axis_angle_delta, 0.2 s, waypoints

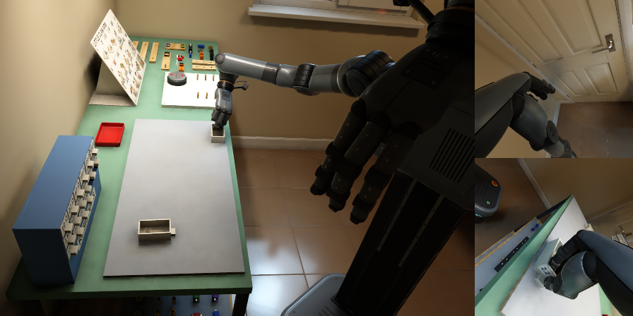R 121 -729 37, 32 -12 -94, 52 85 7, 5, tips 17 35 123, 24 56 125, 6 56 125, -13 41 67. L 603 59 581, 0 0 -100, -100 0 0, 96, tips 17 13 122, 29 -106 123, 6 -107 125, -18 -107 121. Camera 923 182 812, -57 -55 -61, -75 65 11

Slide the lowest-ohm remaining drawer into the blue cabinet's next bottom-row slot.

right position: 0.1 0.1 0.2; rotation: -0.94 0.32 -0.11 0.1; gripper: 0.0; thumb: 0.0 0.3 0.0; index: -0.1 -0.5 0.0; middle: 0.0 -0.5 0.0; ring: 0.0 0.0 0.0
left position: 0.0 0.0 0.0
